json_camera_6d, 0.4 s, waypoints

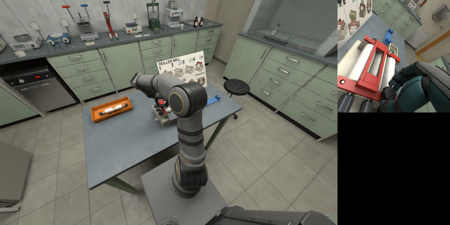R -41 -46 697, -1 64 77, 99 -9 8, 29, tips 12 19 104, 18 61 105, 4 60 105. Base. Head -29 50. Camera 642, 0 -65 -76
{"arm": {"position": [-0.041, -0.046, 0.697], "rotation": [-0.119, -0.760, 0.638, 0.993, -0.087, 0.082], "gripper": 0.029, "thumb": [0.012, 0.019, 0.104], "index": [0.018, 0.061, 0.105], "middle": [0.004, 0.060, 0.105]}, "base": [0.000, 0.000, 0.000], "head": [-0.511, 0.869]}

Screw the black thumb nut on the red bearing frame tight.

{"arm": {"position": [-0.041, -0.045, 0.695], "rotation": [-0.907, -0.319, 0.274, 0.420, -0.693, 0.586], "gripper": 0.037, "thumb": [0.013, 0.014, 0.104], "index": [0.018, 0.064, 0.105], "middle": [0.004, 0.064, 0.105]}, "base": [0.000, 0.000, 0.001], "head": [-0.510, 0.868]}
